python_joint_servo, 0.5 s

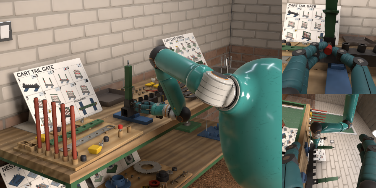R joints 79 95 -122 129 41 65 -9, 287 -174 962, 23 95 21, -24 -15 96, 126, tips 0 -75 146, 12 74 147, -12 74 147. L joints 124 21 -138 108 -152 105 69, 596 134 945, 95 32 3, 32 -95 0, 7, tips 0 13 144, 12 -11 146, -12 -10 145. Torso joints 435. Base. Camera -814 1294 1523, 74 -62 -28, -64 -77 -1
right.servo_j([1.380, 1.659, -2.125, 2.249, 0.707, 1.143, -0.155])
right.gripper.move(0.126)
right.move_thumb(0.000, -0.075, 0.146)
right.move_index(0.012, 0.074, 0.147)
right.move_middle(-0.012, 0.074, 0.147)
left.servo_j([2.170, 0.372, -2.413, 1.882, -2.644, 1.840, 1.201])
left.gripper.move(0.007)
left.move_thumb(0.000, 0.013, 0.144)
left.move_index(0.012, -0.011, 0.146)
left.move_middle(-0.012, -0.010, 0.145)
torso.move(0.435)
base.move(0.000, 0.000, 0.000)

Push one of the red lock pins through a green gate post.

right.servo_j([1.381, 1.657, -2.125, 2.247, 0.709, 1.142, -0.154])
left.servo_j([2.168, 0.379, -2.420, 1.862, -2.654, 1.818, 1.195])
left.gripper.move(0.000)
left.move_thumb(0.000, -0.015, 0.128)
left.move_index(0.012, 0.014, 0.132)
left.move_middle(-0.012, 0.013, 0.133)
